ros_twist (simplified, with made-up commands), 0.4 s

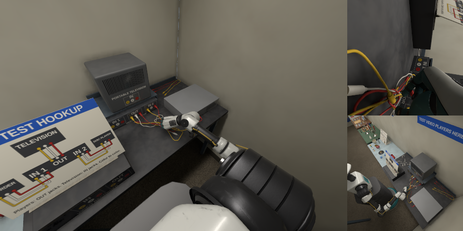R 492 -328 57, 75 -14 -64, 19 98 0, 11, tips 15 29 125, 15 65 126, 7 44 74, -10 40 66, -21 39 59. Base. Head -38 45. Camera 66 -55 668, 53 -43 -73, -62 -79 1

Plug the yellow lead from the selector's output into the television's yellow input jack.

twist: {linear: {x: -0.001, y: 0.001, z: -0.021}, angular: {x: 0.01, y: 0.05, z: 0.02}}
gripper: {position: 0.010}
thumb: {thumb_x: 0.000, thumb_y: 0.000, thumb_z: 0.000}
index: {index_x: 0.000, index_y: 0.000, index_z: 0.000}
middle: {middle_x: 0.000, middle_y: 0.000, middle_z: 0.000}
ring: {ring_x: 0.000, ring_y: 0.000, ring_z: 0.000}
little: {little_x: 0.000, little_y: 0.000, little_z: 0.000}
cmd_vel: {linear: {x: 0.000, y: 0.000}, angular: {z: 0.000}}
head: {pan: 0.00, tilt: 0.00}
